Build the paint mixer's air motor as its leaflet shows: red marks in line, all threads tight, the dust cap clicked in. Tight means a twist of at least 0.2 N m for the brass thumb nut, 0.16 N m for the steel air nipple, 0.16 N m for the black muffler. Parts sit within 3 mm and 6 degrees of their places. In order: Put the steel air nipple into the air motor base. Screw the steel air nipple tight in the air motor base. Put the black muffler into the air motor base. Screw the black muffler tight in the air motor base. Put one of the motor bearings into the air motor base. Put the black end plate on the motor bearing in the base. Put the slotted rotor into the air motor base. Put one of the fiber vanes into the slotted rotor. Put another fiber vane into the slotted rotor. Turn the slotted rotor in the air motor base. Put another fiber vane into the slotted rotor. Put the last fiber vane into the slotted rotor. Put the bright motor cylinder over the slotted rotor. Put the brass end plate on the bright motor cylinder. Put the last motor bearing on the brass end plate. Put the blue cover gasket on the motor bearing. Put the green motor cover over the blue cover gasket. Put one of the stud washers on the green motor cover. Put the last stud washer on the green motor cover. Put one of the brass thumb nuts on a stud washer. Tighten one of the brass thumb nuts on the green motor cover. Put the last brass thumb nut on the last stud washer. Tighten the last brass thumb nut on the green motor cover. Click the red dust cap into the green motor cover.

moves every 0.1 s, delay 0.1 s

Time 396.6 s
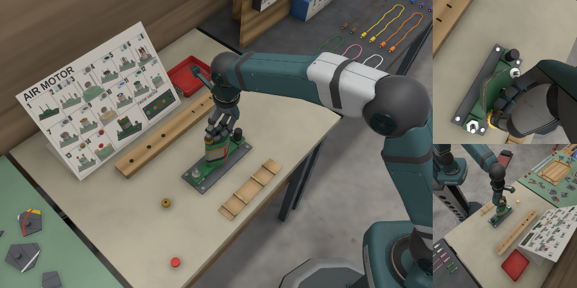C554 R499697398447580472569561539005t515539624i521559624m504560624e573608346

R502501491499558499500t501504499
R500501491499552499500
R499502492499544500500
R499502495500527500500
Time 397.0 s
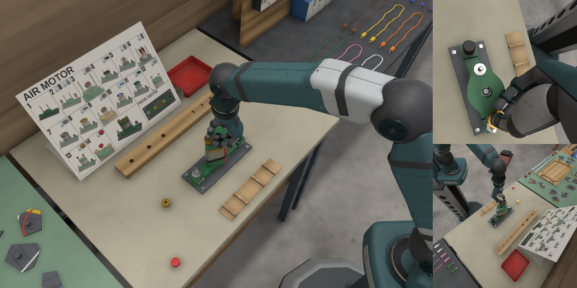C554 R500697396442580516577561479005t515539624i521559624m504560624e574606342

R500502498500511500500
hold
R500501500499500499500
hold
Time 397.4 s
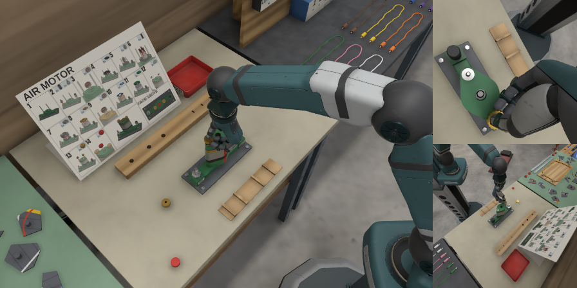C554 R500697396445579526572561466006t515538624i521559624m504560624e574605341

hold
R499501500
R499500501500497500500t500502499
R500499503500483500500t500499500i500501500m500501500
R500498505500467500500t500497500i500503500m500503500
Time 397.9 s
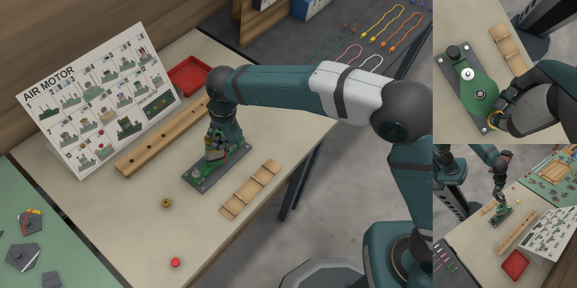C554 R500697396445580526572560466005t515539624i521559624m504560624e574606341

R499497508500454500500t500494500i500505500m500505500
R498497509500446500500t500488501i500509501m500508501
R497498509500442500500i500508501m500505501
R495499508500442500500i500504501m500503501
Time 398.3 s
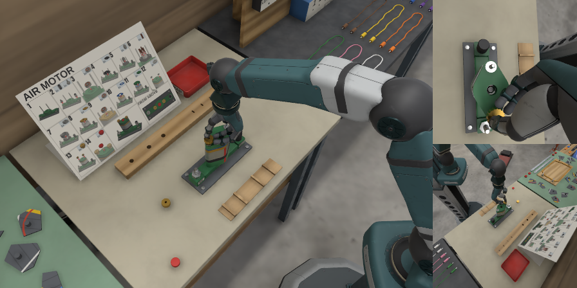C554 R499696397441580491579560512016t515533624i521564624m504565624e574607343

R493500507500442500500
R492500506500442501500
R492500503500441501500t500499500
R492500501500441501500
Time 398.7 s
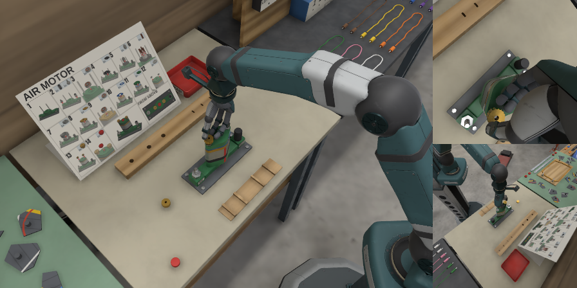C554 R498695398472580446537560570027t515526625i521568625m504568625e570613350

R491500499500442501500
R491500498500442501500
R492500496500442500500
R493500494500442500500
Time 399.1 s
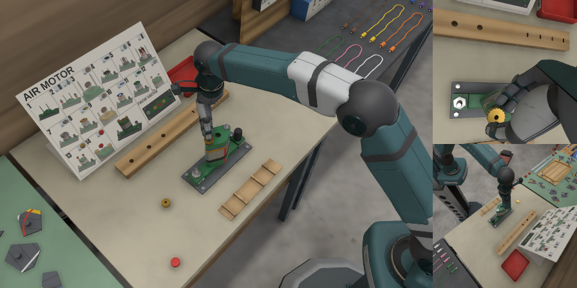C554 R496695398514580441481560577027t515526625i521568625m504568625e565617352

R495500493500442500500
R496500492500442500500
R498500492500442500500
R499500491500441500500
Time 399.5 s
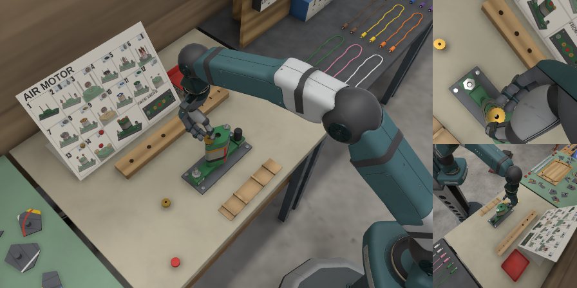C554 R496695396553580471430560539027t515526625i521568625m504568625e560622352

R501500491500442500500
R503499491500442500500
R504499492500442500500
R505499494500442500500
